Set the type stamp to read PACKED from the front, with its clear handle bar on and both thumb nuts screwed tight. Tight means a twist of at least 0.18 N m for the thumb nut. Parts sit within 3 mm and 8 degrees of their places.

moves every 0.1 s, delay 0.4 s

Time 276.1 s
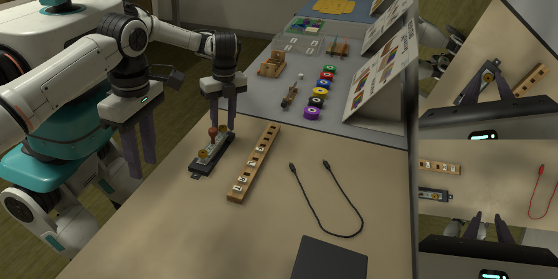C535 R469609379501600500458501409039e422560323 L512643467501600500592500539042e501601536

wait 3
L500500499500500500497
hold
L500500500
hold
hold
L500500500500500500497
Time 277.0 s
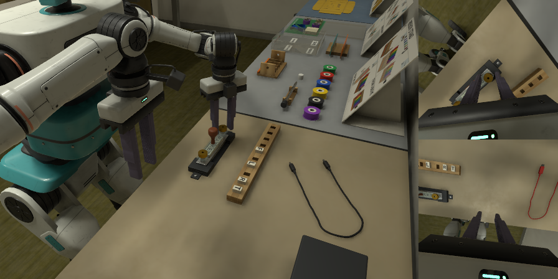C535 R469609379501600500458501409039e422560323 L512643466501600500587500549042e501601536

hold
L500500500500500500497
hold
L500500500500500500497
hold
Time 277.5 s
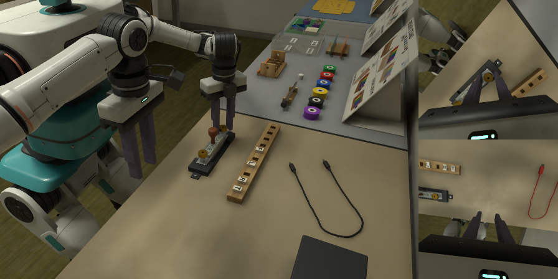C535 R469609379501600500458501409039e422560323 L512643466501600500587500549036e501601536

L500500500500500500497
hold
L500500500500500500497
hold
hold
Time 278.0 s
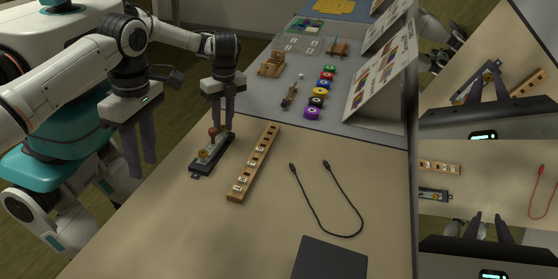C535 R469609379501600500458501409039e422560323 L512643466501600500587500549030e501601536

L500500500500500500497
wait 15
L500500500500507500500
L500500500500523500500
L500500500500535500500
L500500500500539500500
L500500500500539500500
L500500501500539500500
L500500501500539500500
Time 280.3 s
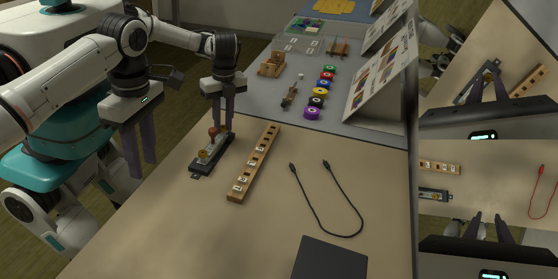C535 R469609379501600500458501409039e422560323 L512643466501600500594500534027e501601536

L500500500500539500500
L500500500500539500500
L500500500500539500500
L500500501500539500500
L500500501500539500500
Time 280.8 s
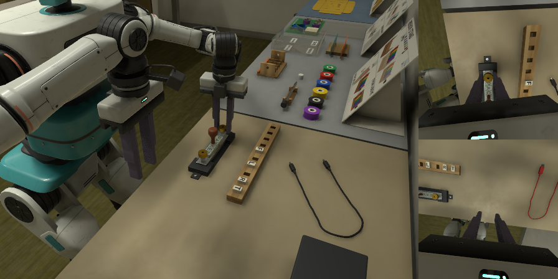C535 R469609379501600500458501409039e422560323 L512643467500600499592500461027e501598538

L500500500500539500500
L500500500500539500500
L500500500500539500500
L500500500500539500500
L500500500500539500500
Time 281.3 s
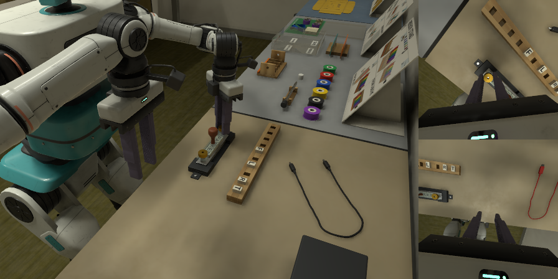C535 R469609379501600500458501409039e422560323 L512643467500600499548500412027e502595538

L500500500500539500500
L500500500500539500500
L500500500500539500500
L501500500500540500500
L501500500500532500500
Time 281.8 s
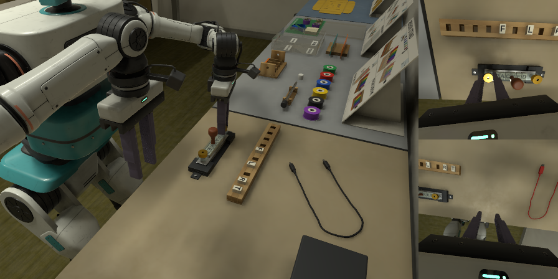C535 R469609379501600500458501409039e422560323 L512643466499600500469500405027e503593539

L500500500500516500500
hold
hold
L500500500500500500515
hold
